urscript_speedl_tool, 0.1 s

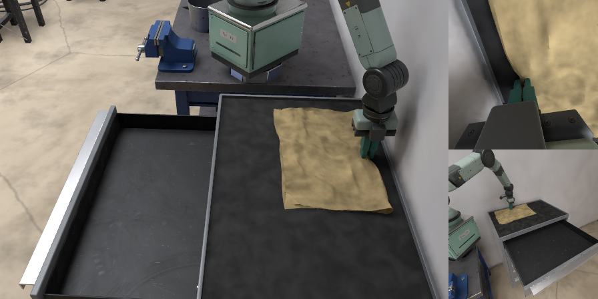R 368 728 766, 5 100 0, -100 5 5, 7. Camera 850, 0 68 73, 100 0 0

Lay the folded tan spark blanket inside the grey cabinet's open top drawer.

speedl(in_tool([0.000, 0.014, -0.011, 0.00, 0.00, 0.00]), a=5)
rq_move(255)
